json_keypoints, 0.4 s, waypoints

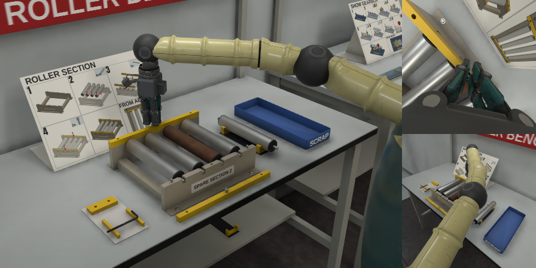R 828 369 119, 1 0 -100, 73 -68 1, 9. Camera -442 853 783, 78 -41 -47, -46 -89 -1
{"arm": {"points": [826.8, 369.7, 238.8, 817.3, 379.0, 118.7, 838.2, 359.6, 118.9]}}

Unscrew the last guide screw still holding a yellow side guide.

{"arm": {"points": [816.6, 373.0, 237.5, 806.2, 372.0, 117.6, 826.1, 374.3, 117.5]}}
